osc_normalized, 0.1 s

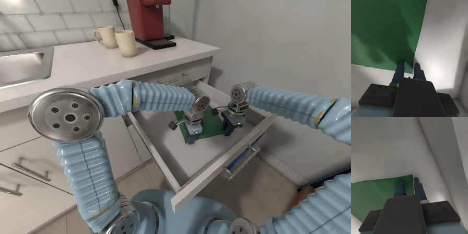R 463 -173 636, 1 0 -100, -92 -39 -1, 26. L 387 1 636, 0 0 -100, -92 -40 0, 27. Camera 53 13 1092, 71 12 -69, 17 -99 0

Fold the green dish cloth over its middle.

[0.007, 0.004, -0.002, -0.001, 0.004, -0.001, 0.60, 0.007, 0.002, -0.001, 0.000, 0.000, 0.000, 0.59]
